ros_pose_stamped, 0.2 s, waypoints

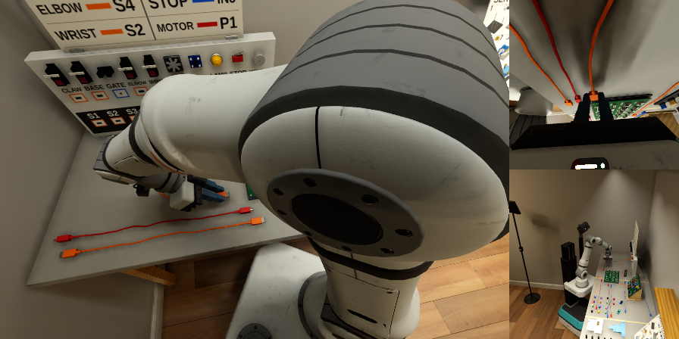R 181 344 36, 33 -52 -79, 85 52 1, 15. Base. Head 21 56. Camera -10 176 498, 52 20 -83, 36 -93 0
pose: {position: {x: 0.1812, y: 0.3440, z: 0.0361}, orientation: {x: 0.464, y: 0.824, z: -0.155, w: 0.285}}
gripper: {position: 0.0149}
base: {forward: 0.0000, left: 0.0000, turn_left: 0.000}
head: {pan: 0.365, tilt: 0.976}

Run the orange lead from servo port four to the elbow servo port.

pose: {position: {x: 0.1863, y: 0.3545, z: 0.0858}, orientation: {x: 0.424, y: 0.845, z: -0.141, w: 0.292}}
gripper: {position: 0.0000}
base: {forward: 0.0011, left: 0.0000, turn_left: 0.000}
head: {pan: 0.364, tilt: 0.976}
